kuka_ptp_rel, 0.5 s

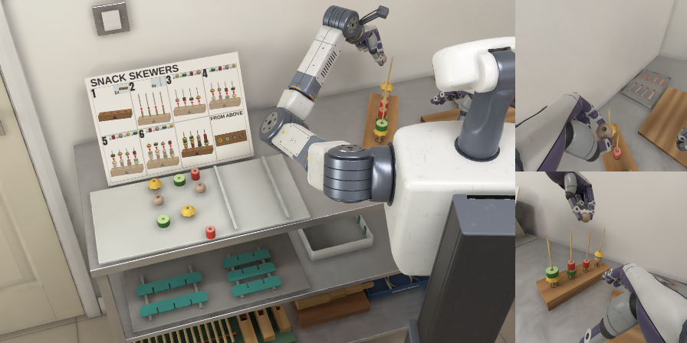R joints 74 56 -85 115 -117 36 -124, 536 -93 153, -3 48 -88, 94 32 14, 96, tips 15 -12 123, 21 106 124, 4 106 125, -13 107 122, -28 104 102. L joints 61 23 -35 83 59 -78 35, 672 79 248, -9 -49 -87, -98 19 0, 11, tips 16 -29 125, 16 -64 125, 7 -44 66, -10 -42 59, -22 -40 54. Torso joints 729. Base. Camera -840 372 1261, 72 3 -69, 2 -100 -1

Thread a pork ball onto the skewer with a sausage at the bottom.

L: PTP_REL {A1 0.02, A2 -1.59, A3 -0.95, A4 0.40, A5 -1.53, A6 0.25, A7 1.75}
L: GRIP(0.0)
